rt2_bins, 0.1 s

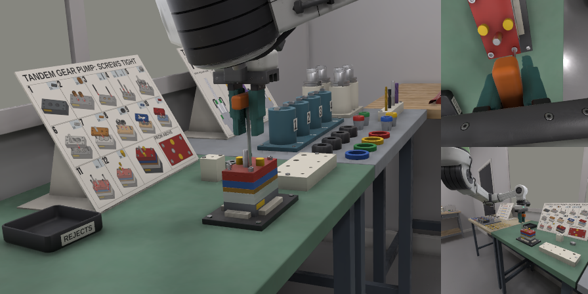R 653 -186 1001, 0 0 -100, -91 41 0, 21. Base. Camera 612 724 1169, 10 -97 -21, -99 -8 -6

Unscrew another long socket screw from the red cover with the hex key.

0 128 128 130 128 128 86 255 128 128 128
